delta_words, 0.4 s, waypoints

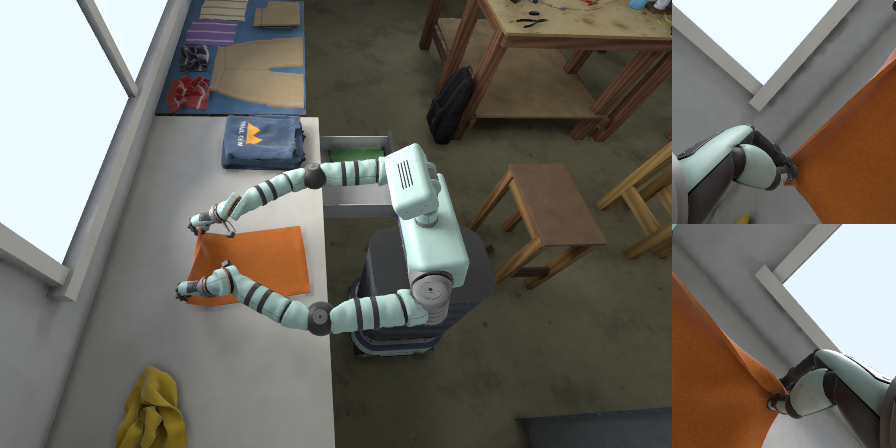R -419 1043 601, -34 94 -3, -94 -34 -7, 1, tips 13 30 105, 18 42 106, 5 46 107. L -404 1046 372, -34 94 -3, 94 35 7, 0, tips 10 -39 103, 17 -34 102, 2 -41 107. Base. Camera 1932, 5 85 53, 100 -6 0

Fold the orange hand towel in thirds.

R left 2 down 2 tipright 1 close 1t505538478i497475486m499485491 L left 2 down 2 away 1 tipright 1 open 1t508469480i496518488m503516491 B500500500
